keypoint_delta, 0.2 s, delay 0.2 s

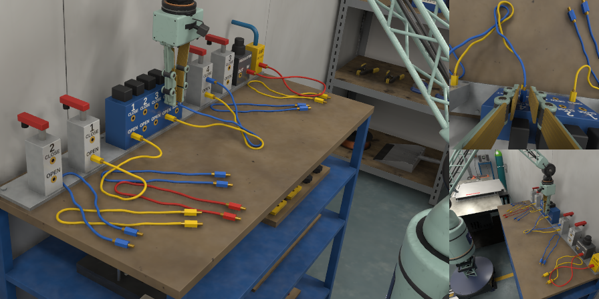R -79 704 1563, 0 100 0, -52 0 -85, 24. Base. Camera 823, 4 48 87, 100 -9 0

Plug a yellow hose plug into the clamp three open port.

R550460494523501514479500484 B500500500
